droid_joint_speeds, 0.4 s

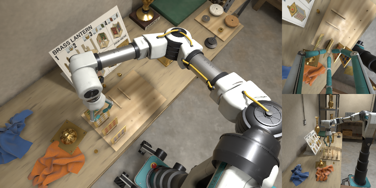R joints 71 28 -76 95 -106 97 71, 479 -27 964, -3 0 -100, -99 13 2, 23, tips 0 -18 199, 16 9 199, -15 9 199. Torso joints 449. Base. Camera 243 101 1808, 16 -34 -93, -80 -60 9

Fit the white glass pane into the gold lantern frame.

[-0.02, 0.00, -0.01, -0.01, -0.02, -0.02, -0.01, 0.87, 0.000, 0.000, 0.000, 0.000, 0.000, 0.000, 0.000, 0.000, 0.000, 0.000, 0.000, 0.000, 0.000]
